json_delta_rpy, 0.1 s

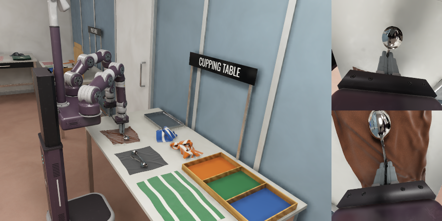R 358 51 33, 0 0 -100, -100 2 0, 9. L 363 304 70, 0 0 -100, 100 0 0, 5. Base. Camera -324 -1560 885, 52 78 -36, 84 -53 6

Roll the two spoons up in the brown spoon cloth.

{"right": {"position": {"x": -0.1, "y": -1.0, "z": -4.2}, "grip": 0.00}, "left": {"grip": 0.00}}
